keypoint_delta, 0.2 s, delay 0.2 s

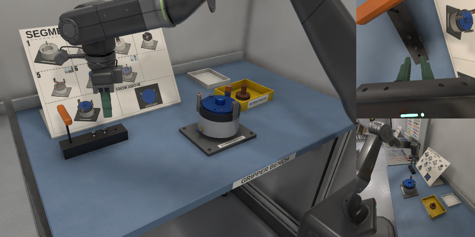R -177 362 650, 0 100 0, -21 0 98, 20. Base. Camera 459, 1 51 86, 100 -1 0

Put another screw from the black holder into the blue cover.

R486531495511500506486500496 B500500500
